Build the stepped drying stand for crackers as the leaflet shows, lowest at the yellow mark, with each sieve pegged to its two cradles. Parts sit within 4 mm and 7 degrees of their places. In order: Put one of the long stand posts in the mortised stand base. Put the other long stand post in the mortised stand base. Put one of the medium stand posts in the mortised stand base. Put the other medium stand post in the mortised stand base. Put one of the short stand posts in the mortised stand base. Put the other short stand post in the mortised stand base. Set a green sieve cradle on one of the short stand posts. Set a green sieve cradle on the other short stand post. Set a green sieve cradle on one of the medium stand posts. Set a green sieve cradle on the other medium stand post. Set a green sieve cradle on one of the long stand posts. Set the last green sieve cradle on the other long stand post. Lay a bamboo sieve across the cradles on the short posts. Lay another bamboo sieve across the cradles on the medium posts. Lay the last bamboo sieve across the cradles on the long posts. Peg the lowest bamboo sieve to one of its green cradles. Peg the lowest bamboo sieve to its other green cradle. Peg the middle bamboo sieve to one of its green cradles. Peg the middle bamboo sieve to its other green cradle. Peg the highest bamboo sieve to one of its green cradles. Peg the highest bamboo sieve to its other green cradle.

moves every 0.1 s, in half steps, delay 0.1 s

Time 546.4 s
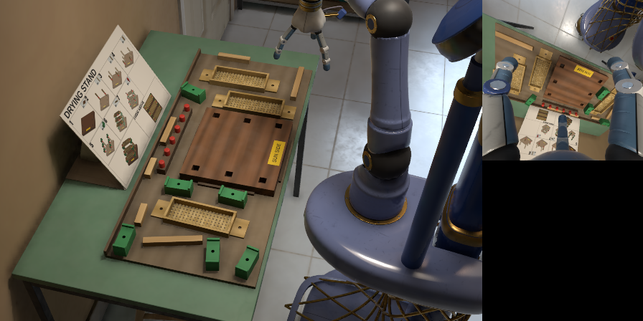C546 R542772611500600500464500407142t500418647i571541647m429541647e575693537

hold
B502497500
B506488500
B511476499
B516465499
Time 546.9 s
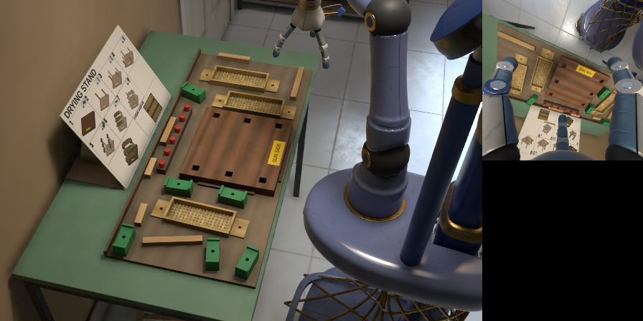C546 R542772614500600500464500407142t500418647i571541647m429541647e575693540

B520456499
B523450499
B525446499
B526444499
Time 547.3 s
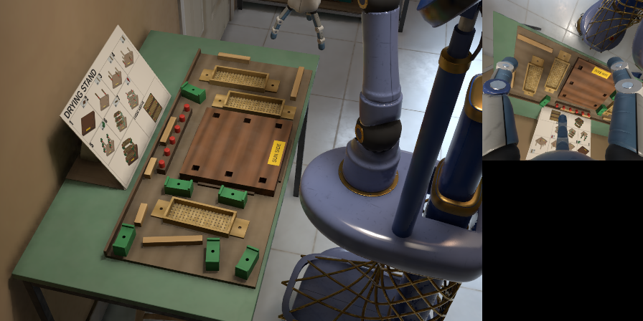C546 R541772637500600500464500407142t500418647i571541647m429541647e573693560

B526445499
B524450499
B520457499
B516466499
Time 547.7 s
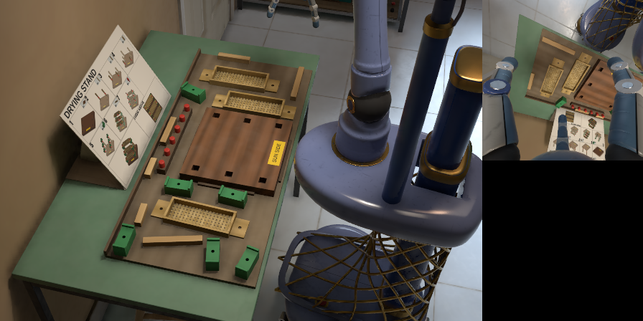C546 R539772663500600499463500407142t500418647i571541647m429541647e571693586

B511476500
B506488500
hold
hold
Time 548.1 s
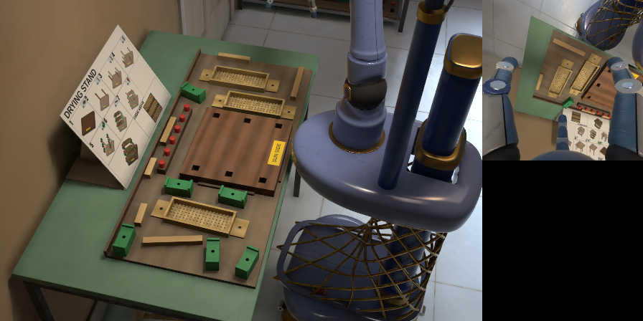C546 R539772672500600499463500407142t500418647i571541647m429541647e571694598

hold
hold
hold
R501520494500514500500t500501500i499500500m501500500
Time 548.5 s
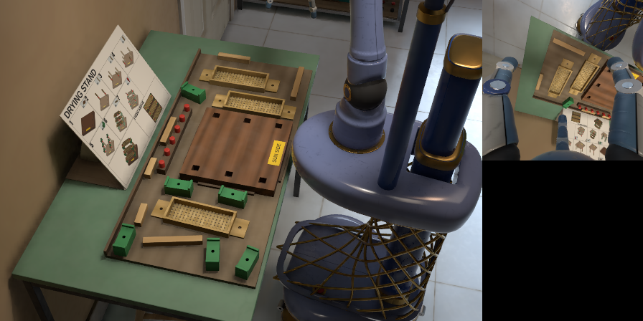C546 R539772672500600500463500407142t500418647i571541647m429541647e571693598

R501542492500528500500t500507500i494497500m506497500
R503550490500532500500t500512500i490494500m510494500
R503550490500534500500t500511500i490494500m509494500
R502552489500536500500t500509499i491495499m509495499
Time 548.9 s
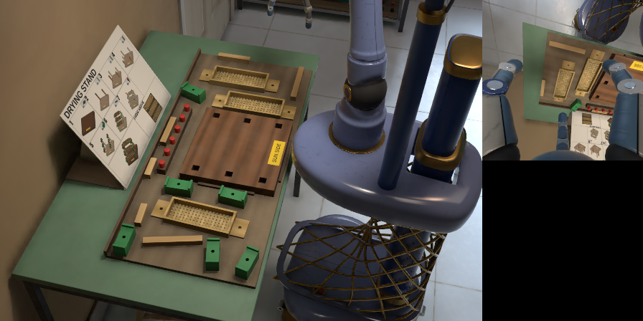C546 R539781670500600499445500416129t500427647i563536647m437536647e570694599

R504552488500536500500t500506500i491495500m509495500
R505552489500536500500t500505500i491494500m510495500
R503552490500536500500t500505500i490494500m510494500
R502552489502534499500t500507500i490494500m510494500
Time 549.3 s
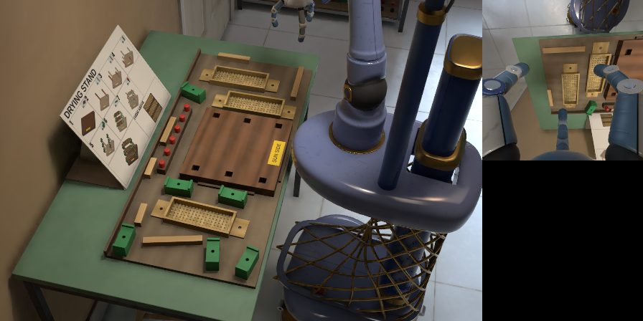C546 R540793668500600499424500435107t500436647i552530647m448530647e569694600

R502552489503534500500t500508500i490495500m510494500
R502552489501536502500t500508500i490494500m510494500
R503552490500536500500t500508500i490494500m510494500
R503552490500534500500t500508500i490494500m510494500
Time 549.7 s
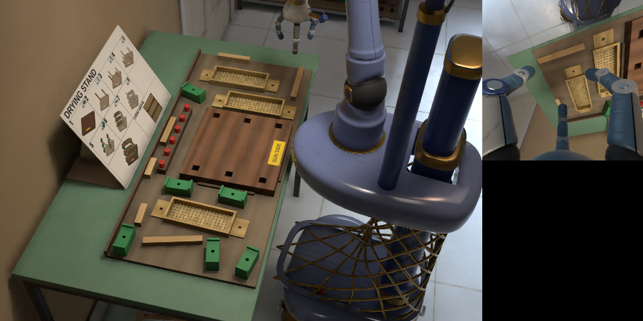C546 R540805665500600500409500458082t500445647i540523647m460523647e567695603

R504552488500534500500t500509500i489494500m511494500
R504552488500536500500t500510500i490494500m510494500
R502552489500536500500t500512500i495497500m505497500
R503552490500534500500t500512500i496498500m504498500
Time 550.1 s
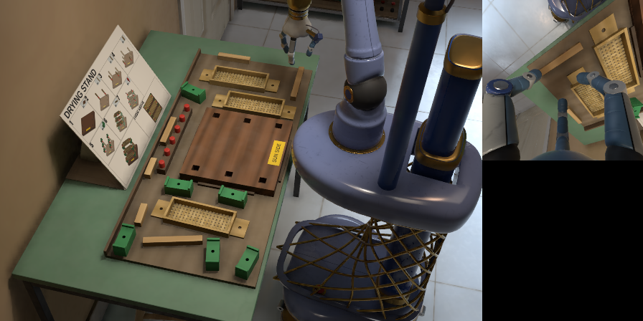C546 R541817663500600499401500484057t500456647i528516647m472516647e564698607

R503552490501534502500t500512500
R503552490501536502500t500507498i488493496m512493496
R501550492500534500500t500502500i499500500m501500500
R501546492500530500500t500501500
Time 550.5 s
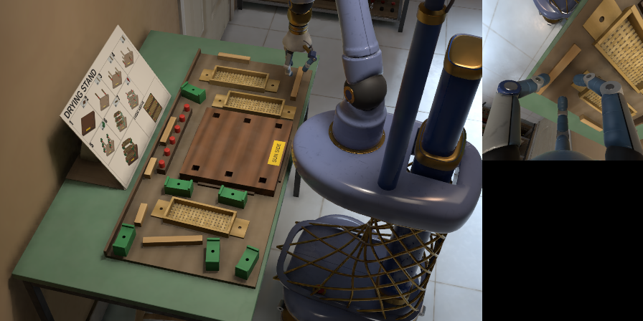C546 R542828661500600500401500511038t500469646i522513645m478513645e560701612

R501538494502524499500
R500522497500512500500
R500506500500504500500
Ri501500500m499500500
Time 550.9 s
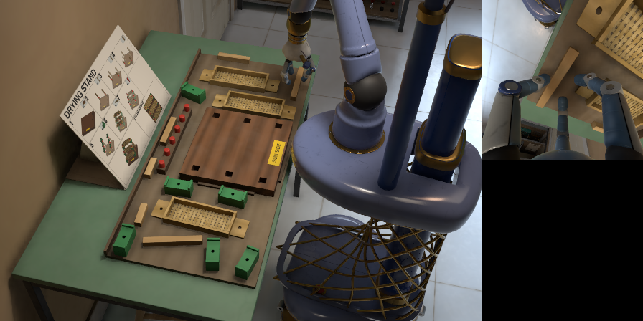C546 R542835660500600499403500525043t500470646i525515647m475515647e557704617

R500500500
hold
hold
hold
R499516498
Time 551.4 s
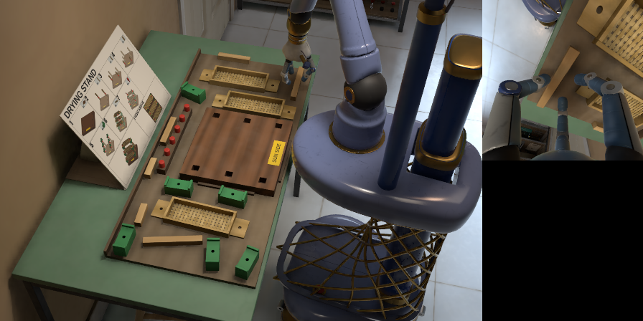C546 R542835660500600500403501525044t500470646i526515647m474515647e556704617

R499534498501498502500
R500538500
R500532500t500502500i497498500m503498500
R500524500t500508500i492496500m508496500
